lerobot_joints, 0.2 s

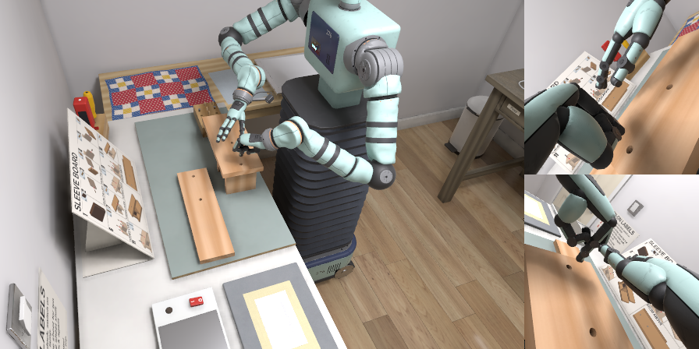R joints 57 25 -71 111 34 -69 84, 407 105 1024, 20 28 -94, 73 59 33, 30, tips 61 73 71, 20 114 88, 3 116 96. L joints 3 36 -9 129 60 -71 26, 410 191 1022, 25 -24 -94, -84 44 -34, 0, tips 18 -37 68, 15 -39 104, 5 -37 62. Torso joints 368. Base. Camera 716 1077 1867, -28 -65 -70, -94 35 5
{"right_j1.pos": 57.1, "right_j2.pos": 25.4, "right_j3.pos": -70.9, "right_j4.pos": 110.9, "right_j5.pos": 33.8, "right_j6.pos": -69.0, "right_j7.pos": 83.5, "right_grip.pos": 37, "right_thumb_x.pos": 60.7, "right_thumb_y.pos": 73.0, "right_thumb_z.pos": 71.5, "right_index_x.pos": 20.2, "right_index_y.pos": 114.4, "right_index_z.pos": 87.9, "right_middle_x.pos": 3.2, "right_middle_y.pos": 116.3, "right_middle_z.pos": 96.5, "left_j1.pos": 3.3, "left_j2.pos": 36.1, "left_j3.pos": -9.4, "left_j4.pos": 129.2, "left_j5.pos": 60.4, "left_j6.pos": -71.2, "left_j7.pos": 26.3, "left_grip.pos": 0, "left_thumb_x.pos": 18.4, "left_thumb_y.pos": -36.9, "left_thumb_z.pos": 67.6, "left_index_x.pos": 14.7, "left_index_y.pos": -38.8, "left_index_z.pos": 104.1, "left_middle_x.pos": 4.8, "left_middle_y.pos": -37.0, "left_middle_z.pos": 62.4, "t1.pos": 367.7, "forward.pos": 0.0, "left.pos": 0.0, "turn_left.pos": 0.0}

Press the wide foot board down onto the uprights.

{"right_j1.pos": 57.1, "right_j2.pos": 25.4, "right_j3.pos": -70.9, "right_j4.pos": 110.9, "right_j5.pos": 33.8, "right_j6.pos": -69.0, "right_j7.pos": 83.5, "right_grip.pos": 29, "right_thumb_x.pos": 53.7, "right_thumb_y.pos": 84.0, "right_thumb_z.pos": 62.5, "right_index_x.pos": 21.2, "right_index_y.pos": 117.4, "right_index_z.pos": 84.9, "right_middle_x.pos": 3.2, "right_middle_y.pos": 123.3, "right_middle_z.pos": 90.5, "left_j1.pos": 3.3, "left_j2.pos": 36.1, "left_j3.pos": -9.4, "left_j4.pos": 129.2, "left_j5.pos": 60.3, "left_j6.pos": -71.2, "left_j7.pos": 26.3, "left_grip.pos": 0, "left_thumb_x.pos": 18.0, "left_thumb_y.pos": -37.2, "left_thumb_z.pos": 67.7, "left_index_x.pos": 14.7, "left_index_y.pos": -39.8, "left_index_z.pos": 105.1, "left_middle_x.pos": 4.9, "left_middle_y.pos": -36.9, "left_middle_z.pos": 62.3, "t1.pos": 367.7, "forward.pos": 0.0, "left.pos": -0.1, "turn_left.pos": 0.0}
